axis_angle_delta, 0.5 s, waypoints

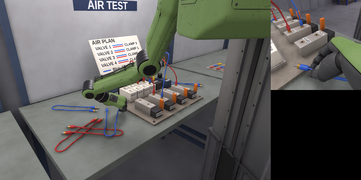R 236 -468 897, -22 -58 -78, -93 36 -1, 0, tips 20 38 125, 21 57 126, 6 33 91, -11 46 113. Base. Camera 304 396 1361, -15 -91 -39, -99 16 0

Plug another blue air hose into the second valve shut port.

position: 0.0 0.0 0.0; rotation: 0.62 -0.58 -0.53 0.1; thumb: 0.0 0.2 -0.1; index: 0.0 -0.3 -0.1; middle: 0.0 0.0 0.0; ring: -0.2 1.5 0.7
base: 0.0 0.0 0.0
